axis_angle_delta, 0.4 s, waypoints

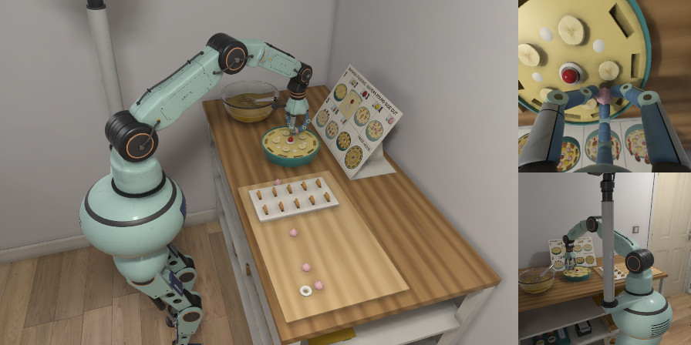R 599 246 71, 0 0 -100, 61 79 0, 22, tips 0 -19 146, 16 9 146, -17 10 146. Base. Camera 104 -980 921, 21 74 -63, 96 -27 0

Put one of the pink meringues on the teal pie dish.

position: 0.0 0.0 -1.1; rotation: 0.28 -0.95 -0.17 0.1; gripper: 0.7; thumb: 0.0 0.3 -0.1; index: -0.3 -0.2 -0.2; middle: 0.4 -0.2 -0.2
base: 0.0 0.0 0.0
